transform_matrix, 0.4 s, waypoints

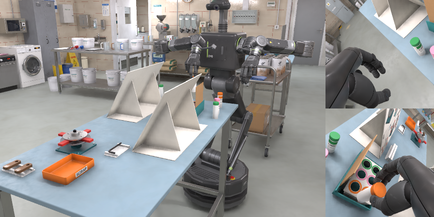R 449 85 1053, -1 -1 -100, 95 31 -1, 22, tips 16 28 124, 24 64 125, 6 66 125, -10 43 56, -22 42 51. L 394 380 1059, 5 2 -100, -100 -7 -5, 31, tips 15 -24 124, 24 -70 125, 6 -69 125, -10 -40 66, -21 -39 60. Base. Camera 1825 1023 1380, -72 -62 -30, -65 76 -1
right matrix: -0.307 0.952 -0.006 0.449 0.952 0.307 -0.007 0.085 -0.005 -0.008 -1.000 1.053; gripper: 0.022; thumb: 0.016 0.028 0.124; index: 0.024 0.064 0.125; middle: 0.006 0.066 0.125; ring: -0.010 0.043 0.056; little: -0.022 0.042 0.051
left matrix: 0.072 -0.996 0.047 0.394 -0.997 -0.071 0.023 0.380 -0.020 -0.049 -0.999 1.059; gripper: 0.031; thumb: 0.015 -0.024 0.124; index: 0.024 -0.070 0.125; middle: 0.006 -0.069 0.125; ring: -0.010 -0.040 0.066; little: -0.021 -0.039 0.060
base: 0.000 0.000 0.000

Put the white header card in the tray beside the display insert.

right matrix: -0.309 0.951 -0.004 0.479 0.951 0.309 0.002 0.114 0.003 -0.003 -1.000 1.015; gripper: 0.007; thumb: 0.017 0.051 0.116; index: 0.022 0.054 0.122; middle: 0.006 0.053 0.119; ring: -0.010 0.042 0.056
left matrix: 0.157 -0.988 0.001 0.387 -0.988 -0.157 -0.001 0.390 0.001 -0.001 -1.000 1.051; gripper: 0.030; thumb: 0.016 -0.023 0.124; index: 0.023 -0.070 0.125; ring: -0.010 -0.041 0.065
